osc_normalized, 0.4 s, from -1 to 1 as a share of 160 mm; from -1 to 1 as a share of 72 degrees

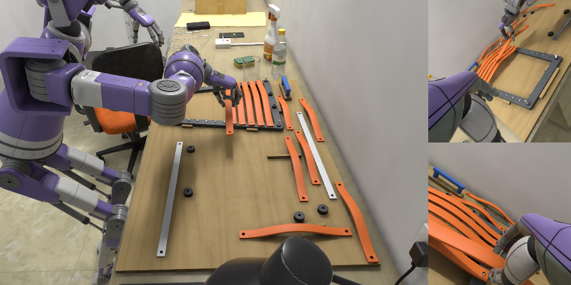R 579 -22 880, 15 -3 -99, 97 -18 15, 19, tips 15 29 124, 23 64 125, 6 64 125, -10 37 63. L 304 356 986, 0 0 -100, -82 57 0, 96, tips 15 12 123, 21 -106 124, 4 -106 125, -13 -107 122. Base. Camera 390 -1019 1479, 10 79 -61, 99 -15 -3

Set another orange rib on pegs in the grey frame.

[-0.058, 0.593, -0.009, -0.008, -0.044, 0.027, 0.90, 0.000, 0.000, 0.000, 0.000, 0.000, 0.000, 0.000, 0.000, 0.000, 0.000, 0.000, 0.000, 0.000, 0.000, 0.000, 0.000, 0.000, 0.000, -1.00, 0.000, 0.000, 0.000, 0.000, 0.000, 0.000, 0.000, 0.000, 0.000, 0.000, 0.000, 0.000, 0.000, 0.000, 0.000]
